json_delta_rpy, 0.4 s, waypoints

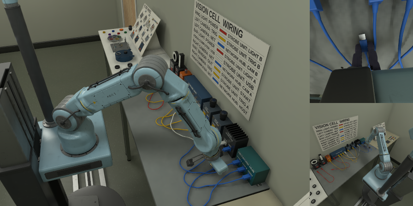R 587 -267 15, 31 4 -95, 13 -99 0, 14. Base. Camera 164 -847 863, 22 76 -61, 96 -29 -1

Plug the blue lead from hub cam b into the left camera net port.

{"arm": {"position": {"x": 0.2, "y": 6.4, "z": 38.8}, "rotation": {"roll": 0.1, "pitch": 0.0, "yaw": 0.0}, "grip": 0.00}}
